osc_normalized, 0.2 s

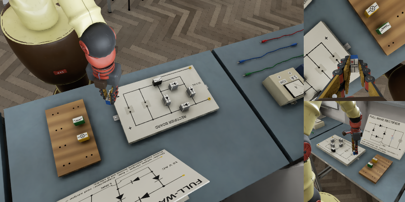R 533 193 124, 0 -1 -100, -54 -84 1, 19. Camera 883 170 743, -40 24 -88, 35 93 9

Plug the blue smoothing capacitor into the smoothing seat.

[0.063, 0.295, -0.002, 0.002, 0.000, 0.327, 1.00]
